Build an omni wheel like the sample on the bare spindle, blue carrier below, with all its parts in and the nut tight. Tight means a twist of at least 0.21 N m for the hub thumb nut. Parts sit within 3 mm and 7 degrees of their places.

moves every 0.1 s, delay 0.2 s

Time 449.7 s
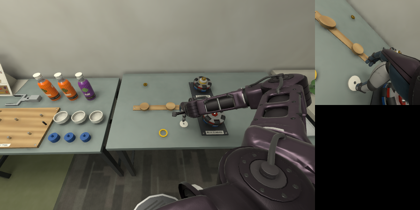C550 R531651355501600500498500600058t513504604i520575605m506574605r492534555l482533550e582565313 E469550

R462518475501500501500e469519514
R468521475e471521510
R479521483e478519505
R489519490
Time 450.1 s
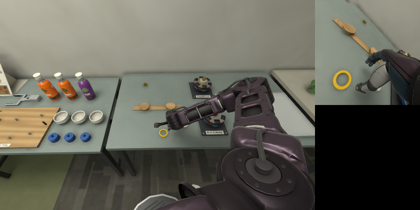C550 R513658345501600500498500600058t513504604i520575605m506574605r492534555l482533550e569573320 E469550

R496512496
R498504498
hold
hold
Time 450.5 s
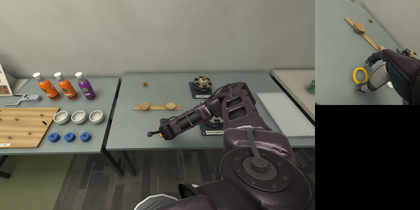C550 R508665340500600501498499600058t513504604i520575605m506574605r492534555l482533550e562580321 E469550

hold
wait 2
R501499499
hold
hold
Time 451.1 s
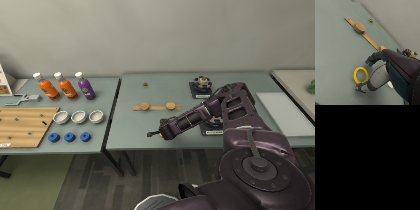C550 R508665340500600500498500600058t513504604i520575605m506574605r492534555l482533550e562580321 E469550

hold
R500506499
R501512499
R501513499499500500500
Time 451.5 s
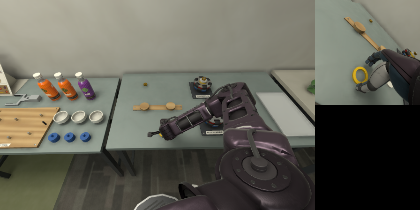C550 R508665340500600501498499600058t513504604i520575605m506574605r492534555l482533550e562580321 E469550

R500510499
R499506500500500500500
R499504499
R499502499
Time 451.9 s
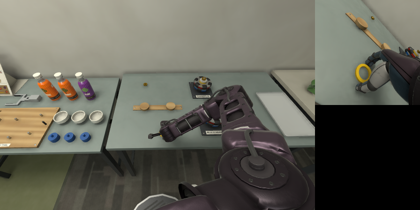C550 R508670340500600500498500600058t513504604i520575605m506574605r492534555l482533550e561582320 E469550

Rm500501501
hold
Rm500501501
Rt500505500i500495500m500495501
hold
Rt500505500i500495500m500495500
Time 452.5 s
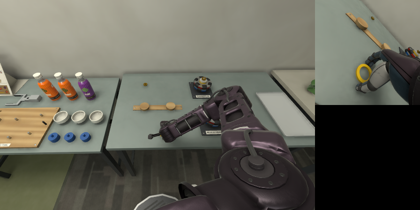C550 R508670340500600500498500600058t513504604i520574605m505574605r492534555l482533550e560583321 E469550

Rt500505500i500495500m500495500
Rt500505500i500495500m500495500
Ri500495500m500495500
Rt501500500i501500500m500495500
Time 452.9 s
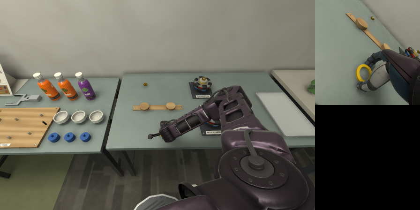C550 R508670340500600500498500600048t512509604i520568605m505570605r492534555l482533550e560583321 E469550

Ri500501500
Rt500503500i500499500m500499500
Rt500508500i499496500m500498500r500500499l500500499
Rt500510500r500500497l500500498
Ri500495500m500497500l501500498
